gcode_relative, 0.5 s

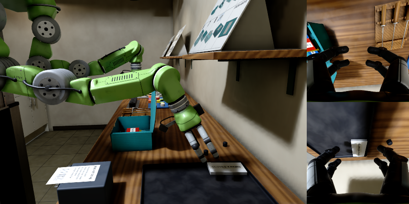R 709 -195 82, 49 -1 -87, 4 100 1, 91, tips 18 -52 146, 18 55 147, -18 52 147, -18 -55 147. L 467 351 156, 0 1 -100, 16 99 1, 39, tips 19 28 130, 18 -28 131, -18 -28 131, -18 27 131. Base. Camera 554 -778 361, 0 98 -21, 100 -1 -3

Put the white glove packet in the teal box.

T1 G91 G1 X65.8 Y-4.2 Z-7.8 A0.0 B0.1 C-0.5 S77.2
T1 M100 (thumb) 0.0 1.8 1.0
T1 M100 (index) 0.0 -4.7 0.0
T1 M100 (middle) 0.0 -4.8 -0.3
T1 M100 (ring) 0.0 4.6 0.0
T2 G91 G1 X0.0 Y0.0 Z0.0 A0.0 B0.0 C0.0 S39.6
